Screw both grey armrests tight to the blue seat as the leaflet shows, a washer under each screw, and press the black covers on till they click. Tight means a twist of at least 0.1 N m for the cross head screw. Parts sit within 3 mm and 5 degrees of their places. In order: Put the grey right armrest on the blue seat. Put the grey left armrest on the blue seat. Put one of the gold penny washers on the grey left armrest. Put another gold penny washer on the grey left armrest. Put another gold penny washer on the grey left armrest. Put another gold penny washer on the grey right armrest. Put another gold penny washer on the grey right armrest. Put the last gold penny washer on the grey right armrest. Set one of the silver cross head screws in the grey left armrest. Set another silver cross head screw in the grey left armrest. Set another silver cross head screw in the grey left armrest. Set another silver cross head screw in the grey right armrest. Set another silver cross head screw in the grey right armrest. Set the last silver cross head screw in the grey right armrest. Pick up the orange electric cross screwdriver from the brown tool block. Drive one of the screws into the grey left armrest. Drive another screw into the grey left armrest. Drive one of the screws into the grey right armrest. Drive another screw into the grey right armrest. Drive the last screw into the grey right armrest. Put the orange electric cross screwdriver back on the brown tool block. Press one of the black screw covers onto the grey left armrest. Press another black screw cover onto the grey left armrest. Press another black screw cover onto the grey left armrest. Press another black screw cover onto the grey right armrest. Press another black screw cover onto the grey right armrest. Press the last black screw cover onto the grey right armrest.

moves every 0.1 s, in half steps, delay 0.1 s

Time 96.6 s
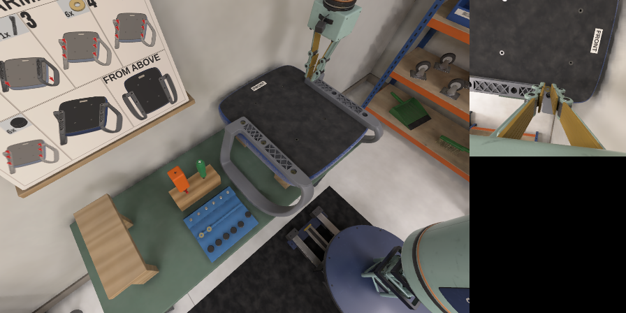C560 R572639428499600498437500578017e604461363

R512532521
R502524506
hold
hold
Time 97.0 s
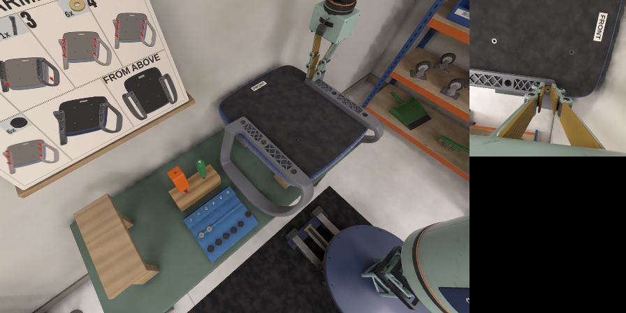C560 R574644432499600500437500578017e606466368

hold
R503500501
hold
R502500499
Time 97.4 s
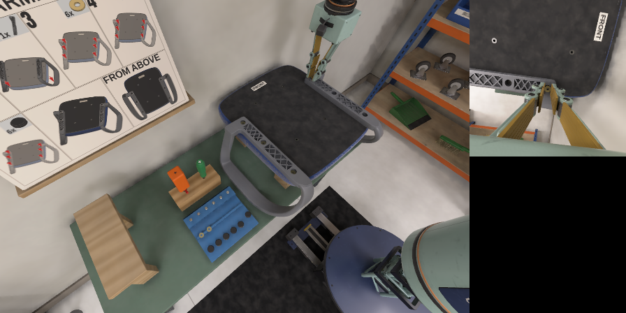C560 R575644432499600500437500578017e605465367

hold
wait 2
R500500500500500500515
R500500500500500500507
hold
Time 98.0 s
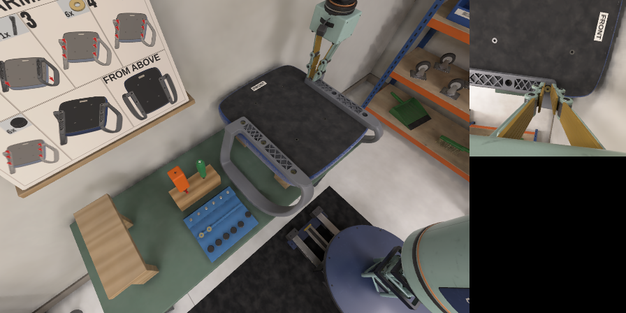C560 R575644432499600500437500578018e606465367

hold
hold
hold
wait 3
R497482497
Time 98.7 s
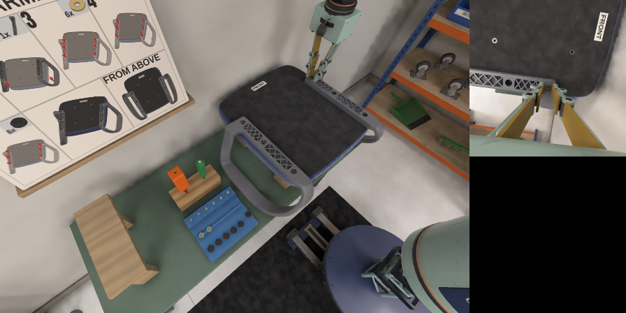C560 R575644432499600500437500578024e606465367

R492468490500500500504
R479468472
R464486452
R450496431
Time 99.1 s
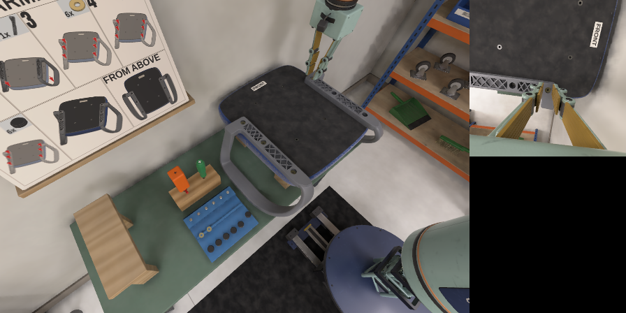C560 R572639428499600500438499578028e605462364

R441498420
R436498415
R433498414
R436498415
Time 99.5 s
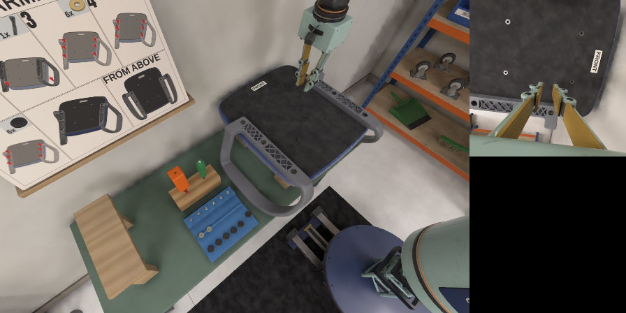C560 R559638411500600501438499578028e597457355

R435498414
R435496414
R436496415
R437496415
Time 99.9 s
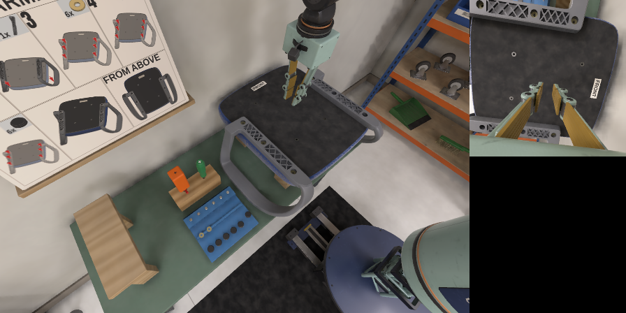C560 R545637393500600502438499578028e587454344

R437496413
R435498414
R435498414
R433498414
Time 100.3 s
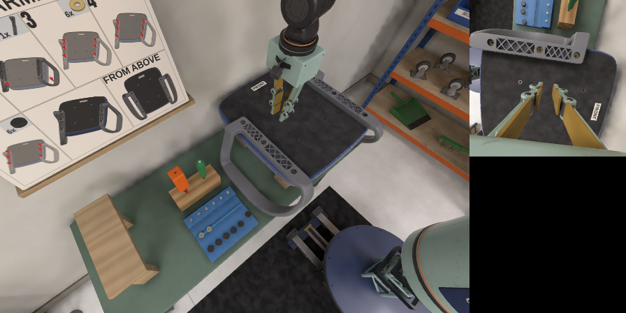C560 R532637375500600502438499578028e577452333

R433496414
R435498414
R437498415
R437504415
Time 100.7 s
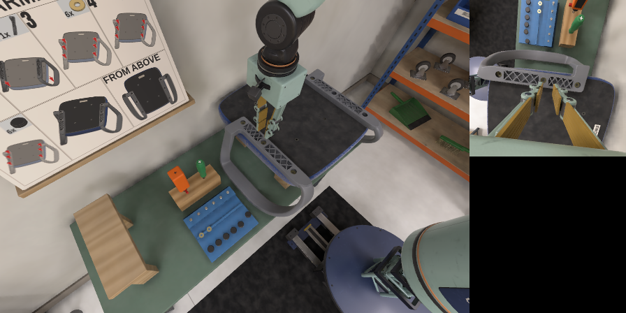C560 R518636356500600501437499578028e568451321

R436514415
R436528417
R440538420
R444552425
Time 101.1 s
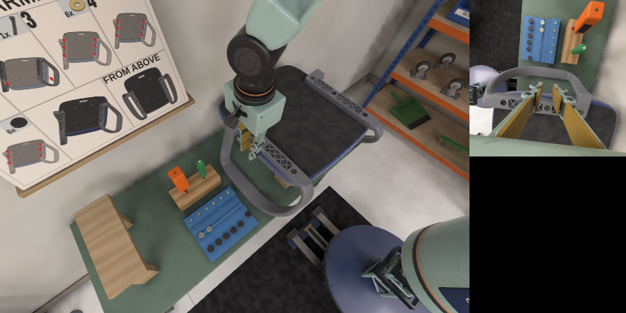C560 R505640338501600501437499578028e558453309

R447562428
R448568432
R449570434
R449570434
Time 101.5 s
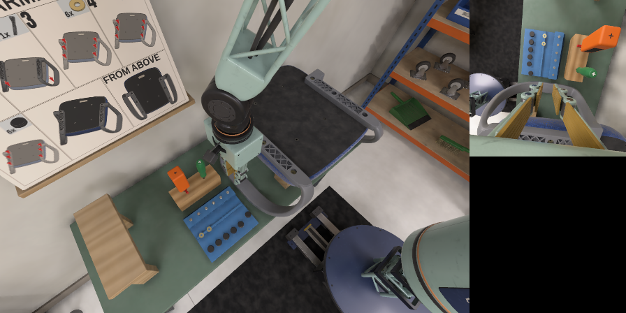C560 R494653323501600501437500578028e545463302

R451570433
R449568434
R450570436
R449570434
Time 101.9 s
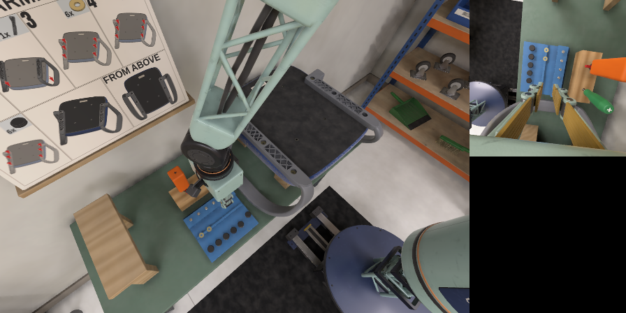C560 R483668309501600501437500578028e532475294

R449570434
R454572442
R463572454
R476566471
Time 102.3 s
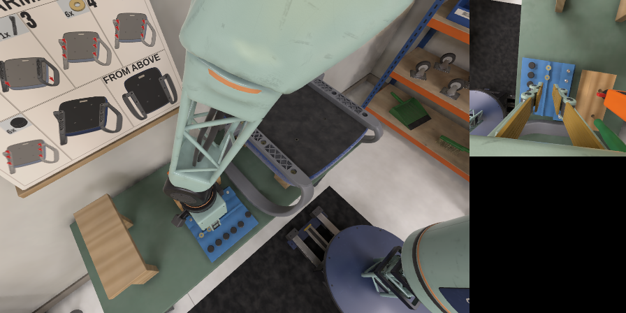C560 R473683296501600501437500578028e521489285

R491552486
R497528499
R498510501
R501500502
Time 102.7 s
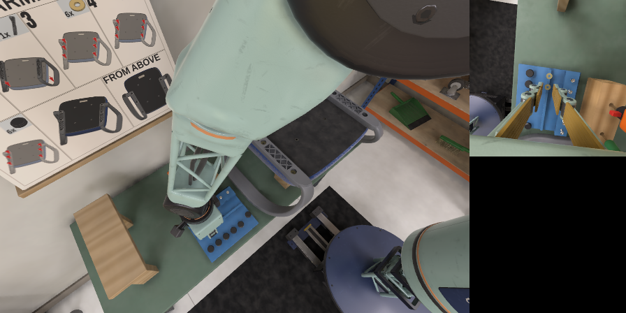C560 R471692293500600500437500578028e516498283

hold
hold
hold
R500512500
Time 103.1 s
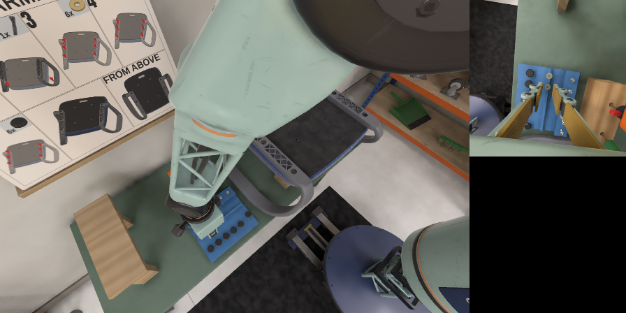C560 R471691293499600500437500578028e516498283

R500524500
R500528500
R500520500
hold
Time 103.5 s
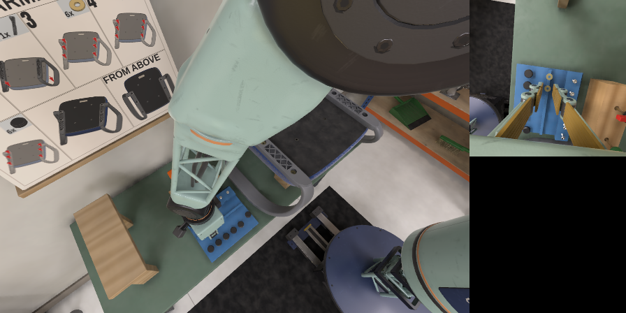C560 R471696293500600500437500578028e514501283

R500502500
R500500500500500500485
hold
hold
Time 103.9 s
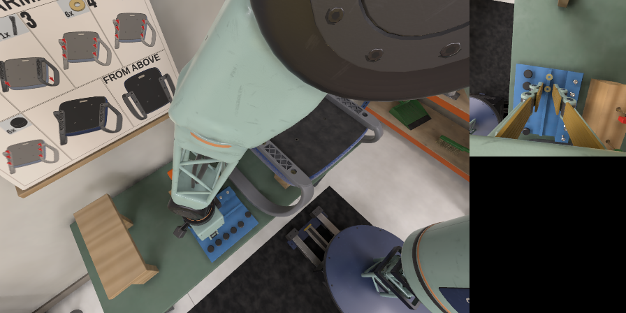C560 R471697293500600500437500578028e514502283

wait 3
R500500500500500500495
hold
hold
R503474501
R507448506
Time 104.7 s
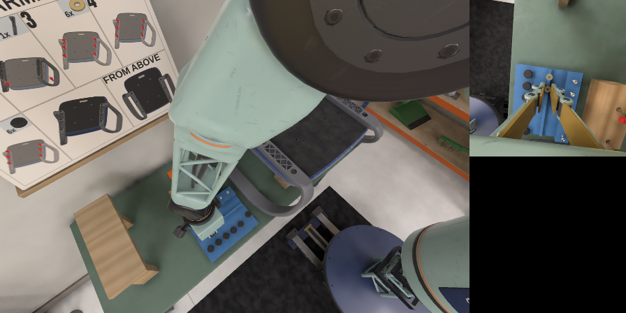C560 R471697293500600500437500578017e514503283

R523428521
R538428539
R554424552
R558422557
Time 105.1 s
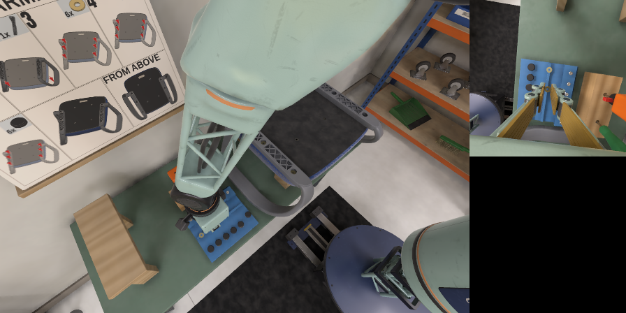C560 R475684297498600500437499578017e520490286

R559426559
R559426559
R559426559
R561424560
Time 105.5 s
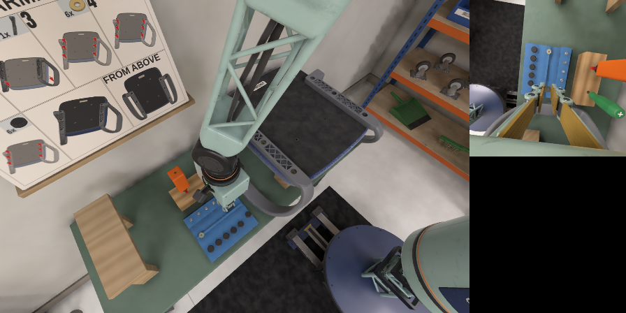C560 R488667309498600500437499578017e533474295

R561424558
R558424557
R561426558
R565430563
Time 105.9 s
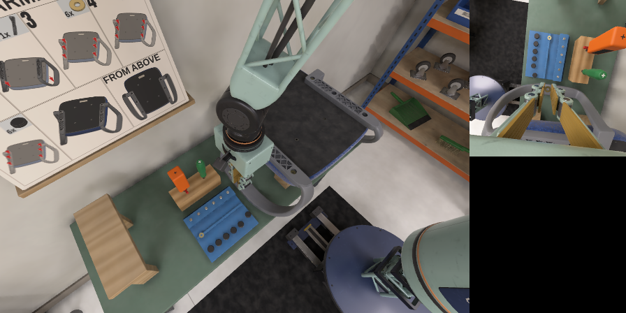C560 R500651322498600500437499578017e548460302

R571442567
R574456570
R576472576
R579486579
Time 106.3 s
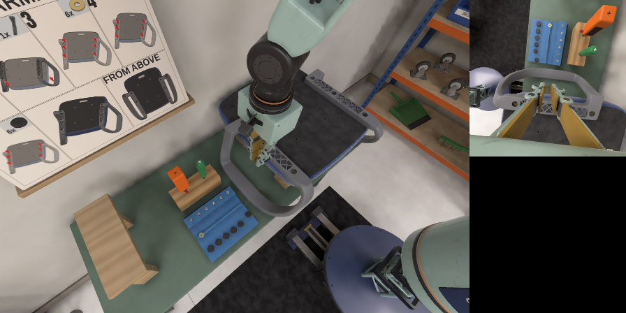C560 R515638335498600500437499578017e563449309

R582496580
R582504580
R580506581
R580506581
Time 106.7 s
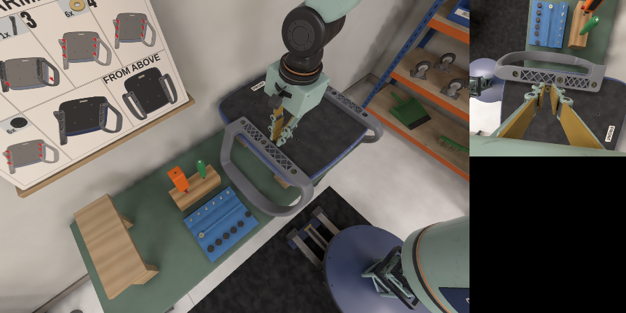C560 R532636352498600499437500578017e574446320

R581506578
R581504578
R581504578
R582504580
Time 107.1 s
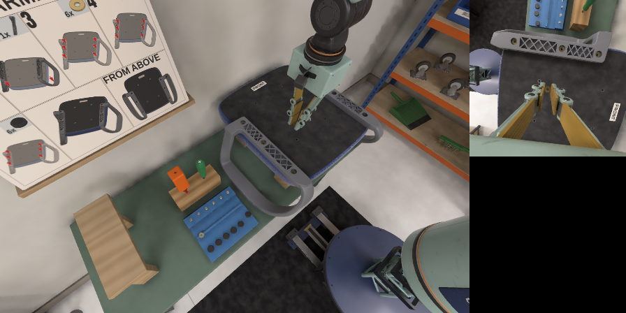C560 R548637369498600499437500578017e585446332

R584504579
R585504581
R584504581
R583504582
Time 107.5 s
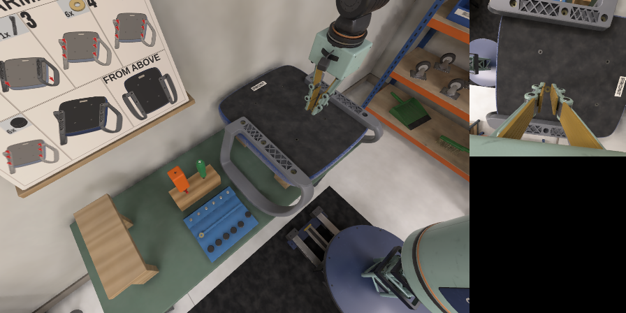C560 R566638385498600499437500578017e597447343

R582504580
R581504578
R572508571
R559514559
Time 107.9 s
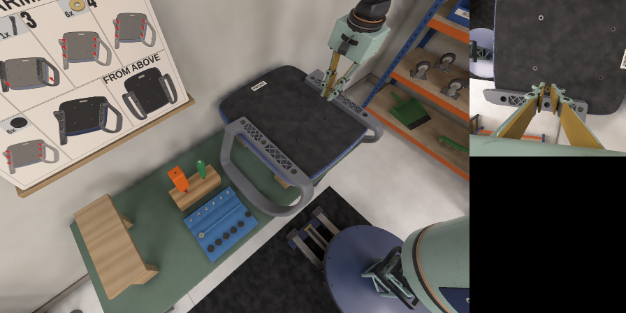C560 R583638402498600499437500578017e609450353

R536524538
R518530519
R507524506
hold
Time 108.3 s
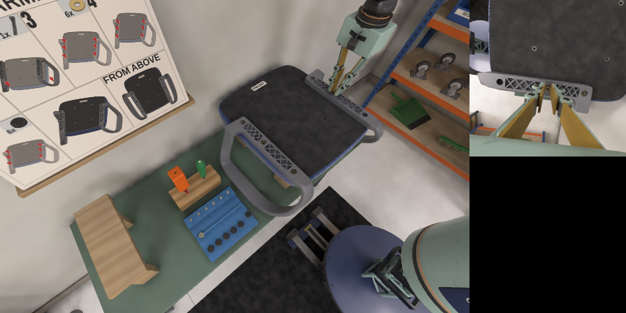C560 R591642411499600499437500578017e614454360

hold
hold
R500500500498500501515
R500500500500500500507
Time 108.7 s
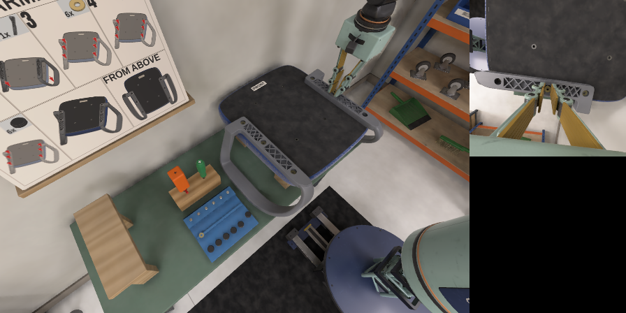C560 R592644411500600500437500578017e613454361

R501500502500500500500
hold
hold
hold
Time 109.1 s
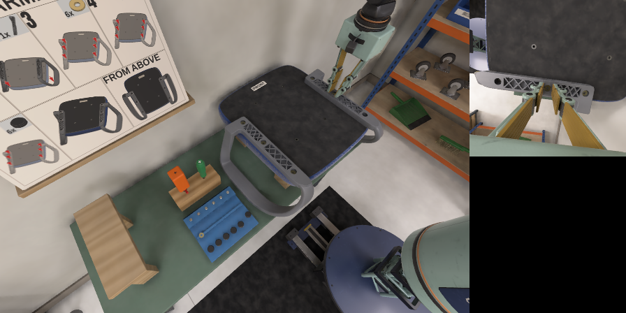C560 R592644411500600500437500578024e613455361

R496484495
R489468489500500500504
R473470474
R456488459
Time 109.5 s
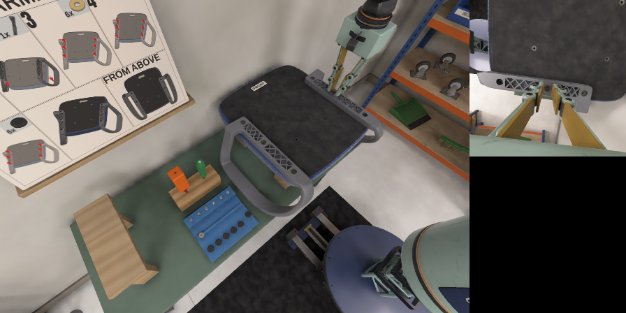C560 R591640410499600500437500578024e614452358

R437498441
R427496432
R423498427
R422498425
